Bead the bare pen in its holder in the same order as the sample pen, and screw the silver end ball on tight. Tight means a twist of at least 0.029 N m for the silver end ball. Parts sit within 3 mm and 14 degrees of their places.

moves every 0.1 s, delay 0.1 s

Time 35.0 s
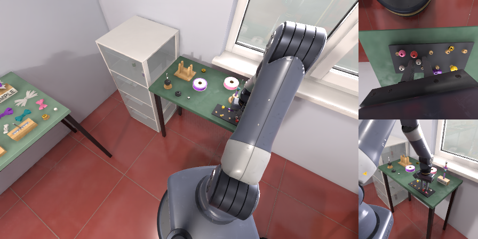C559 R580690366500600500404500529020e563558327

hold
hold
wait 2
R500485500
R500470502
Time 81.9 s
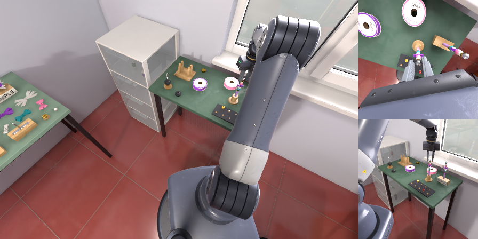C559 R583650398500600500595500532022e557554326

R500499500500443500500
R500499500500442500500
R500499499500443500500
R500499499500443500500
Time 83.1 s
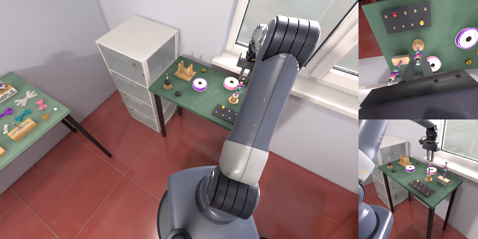C559 R583649398500600500402500520022e557554326

R500500499500443500500
R500500499500443500500
R500499499500444499500
R500499499500443499500
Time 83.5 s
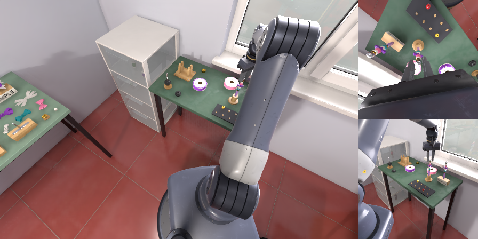C559 R583650398500600500422500438022e557554326

R500499499500443500500
R500499499500443500500
R500499499501444500500
R500499499501443500500
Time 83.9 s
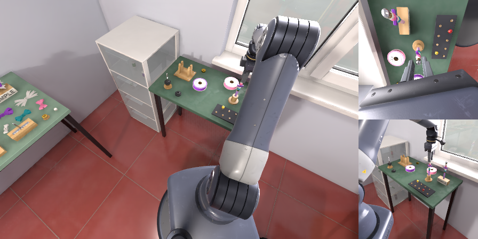C559 R583650398500600500497500400022e557554326

R500499499500443500500
R500499500500443499500
R500500500500447499500
R500500499500468500500
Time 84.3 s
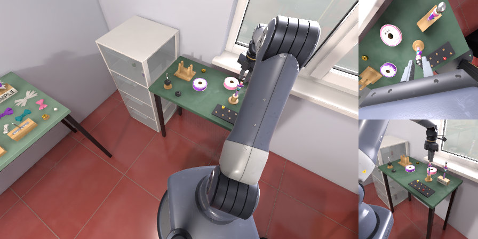C559 R583650398500600500572499431022e557554326

R500499499500488500500
hold
R499499499
R499499499501501500478
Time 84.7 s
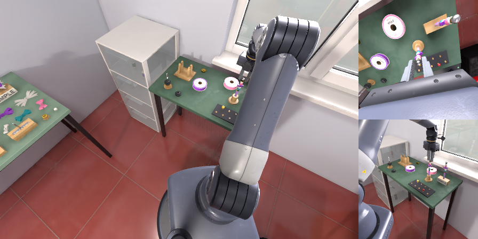C559 R583649398500600499579499439022e557554326

R500499499
R500499499500500500500
R500500499
R500500499500504500500
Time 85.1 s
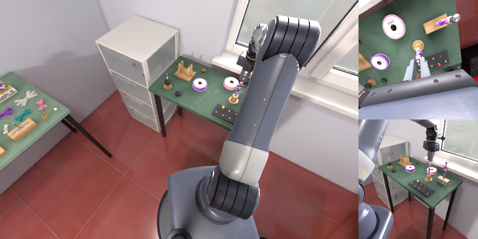C559 R583649398500600500579500439013e557554326

R500500499500524501500
R500500499500546501500
R500500499500555500500
R500500499500556500500
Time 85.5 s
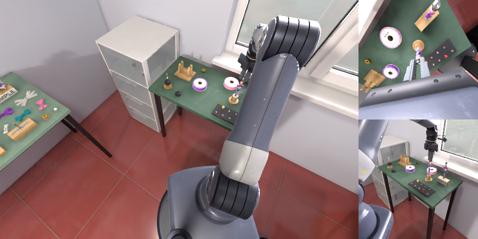C559 R583649398500600500533500405013e557554326

R500500499500556500500
R500500500500557501500
R500500500500556501500
R500500499500557500500
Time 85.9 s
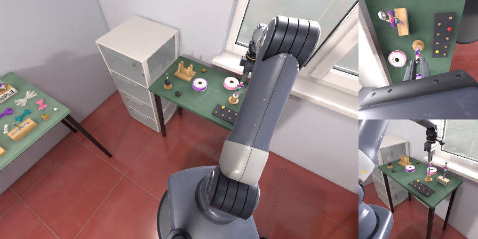C559 R583649398500600500459500409013e557554326

R500500499500557500500
R500500499500557500500
R500500499500557500500
R500500499500557500500
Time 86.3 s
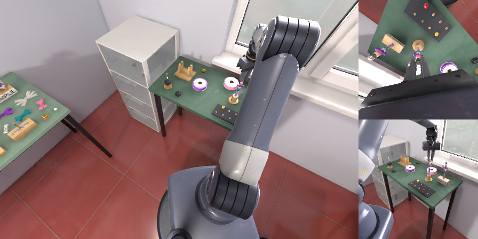C559 R583649398500600500404500472013e557554326

R500500500500557500500
R500500500500557500500
R500500499501557500500
R500500499501557501500
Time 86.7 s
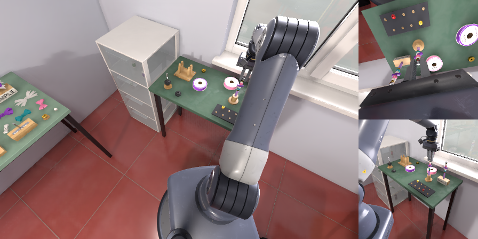C559 R583649398501600499417501556013e557555326

R500500499501557501500
R500500500500557500500
R500500500500556500500
R500500499500556500500
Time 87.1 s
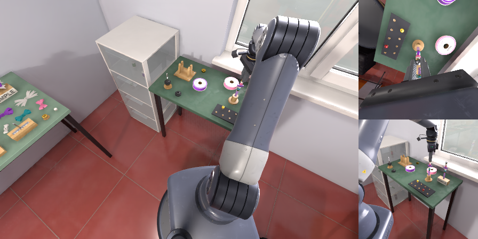C559 R583650398500600499489501599013e557554326

R500500499501557500500
R500500499501557500500
R500500500500558501500
R500500500500557501500
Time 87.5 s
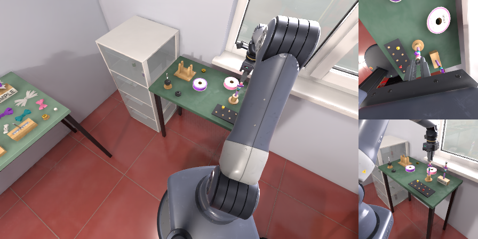C559 R583650398500600500569500573013e557554326

R500500499500557500500
R500500499500552500500
R500500499500533500500
hold
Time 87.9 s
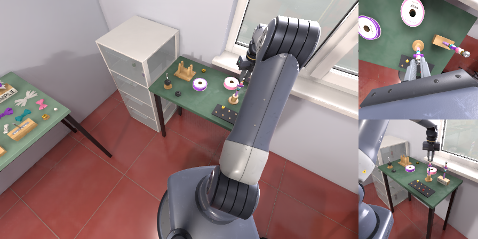C559 R583650398500600500600500499013e557554326

hold
R500499499500500500500
hold
R500500499500500500514
R500500499500500500509
hold
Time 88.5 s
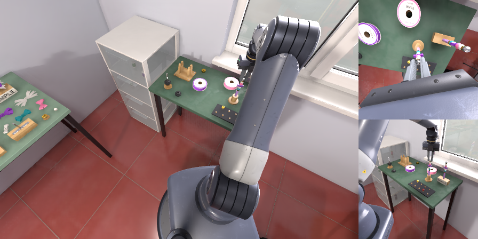C559 R583650398500600500600500497021e557554326

hold
R500499500500496500500
R499499500500476500500
R499499499501454500500
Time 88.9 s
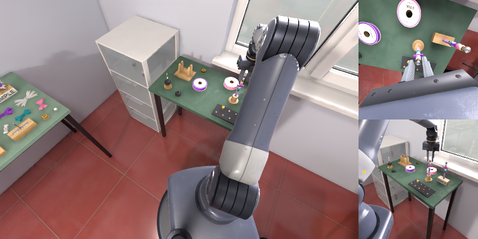C559 R583650398500600499600500505022e557555326

R500499499501445500500
R501499499500443499500
R500499499500443499500
R499499499500443500500
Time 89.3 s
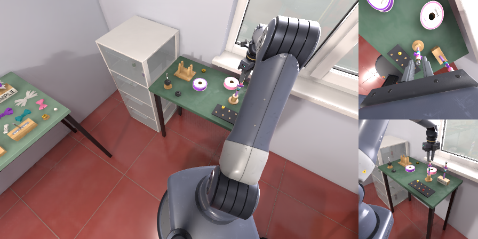C559 R583650398500600500572500570022e557554326

R500499499500444500500
R500500499500444500500
R500499499500443500500
R500499499500442500500
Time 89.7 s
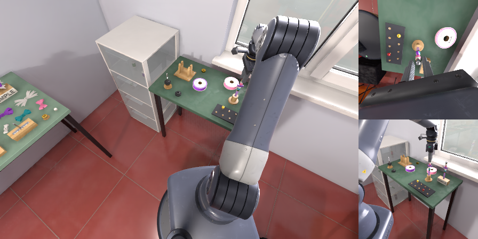C559 R583650398500600500494500600022e557554326

R500499499500442500500
R500500499500443500500
R500500499500444500500
R500499499500444500500
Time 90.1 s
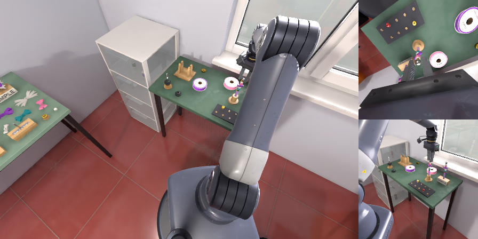C559 R583650398500600500413500550022e557554326

R500499499501443500500
R500499499501443500500
R500499499500443499500
R500499500500443499500
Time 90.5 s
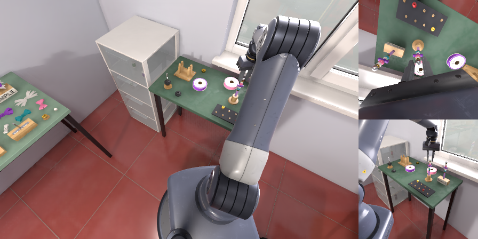C559 R583650398500600500403500477022e557554326

R500499500500443500500
R500499499500443500500
R500500499501443499500
R500500499501443499500
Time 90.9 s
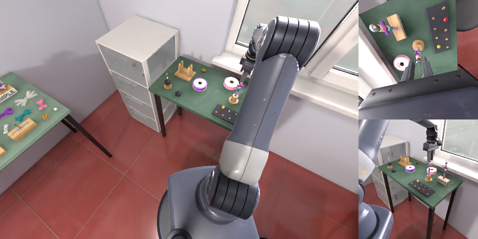C559 R583650398500600499455499411022e557554326

R500499499500443500500
R500499499500443500500
R500499499500443500500
R500499499500447500500
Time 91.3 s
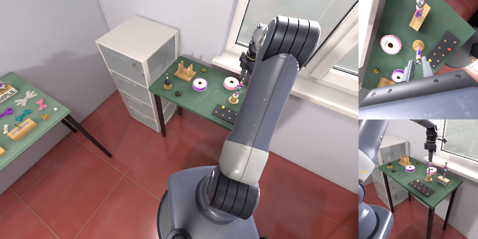C559 R583650398500600500549500413022e557554326

R500499499500467500500
R500499499501489500500
hold
R500499499500500500500
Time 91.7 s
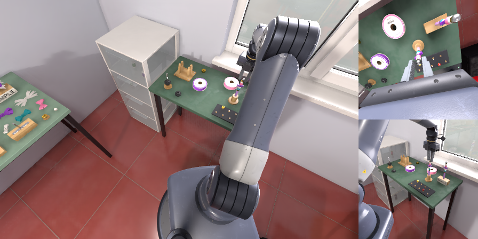C559 R583650398500600500579500439022e557554326

hold
hold
R500500499500500500478
hold
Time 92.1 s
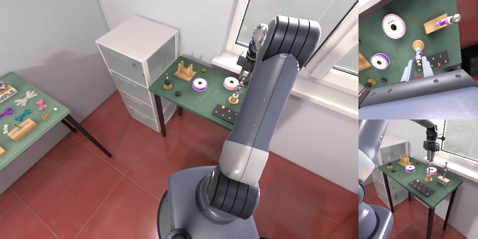C559 R583650398500600500579500439017e557554326

hold
hold
R500499499500504500500
R500499499500524500500
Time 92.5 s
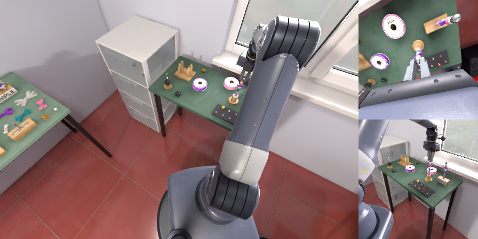C559 R583650398500600500579500439013e557554326

R500499499500546500500
R500499499500556500500
R500499499500557500500
R500499500500556500500
